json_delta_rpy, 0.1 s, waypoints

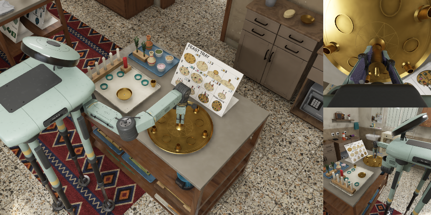R 591 -394 878, 0 -1 -100, 81 59 0, 24. Base. Camera -315 -1086 2377, 46 43 -78, 69 -73 1

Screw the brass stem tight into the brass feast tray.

{"arm": {"position": {"x": 0.0, "y": -0.2, "z": 0.0}, "rotation": {"roll": 0.1, "pitch": 0.1, "yaw": -2.4}, "grip": 0.12}, "base": {"forward": 0.0, "left": 0.2, "turn_left": 0.0}}
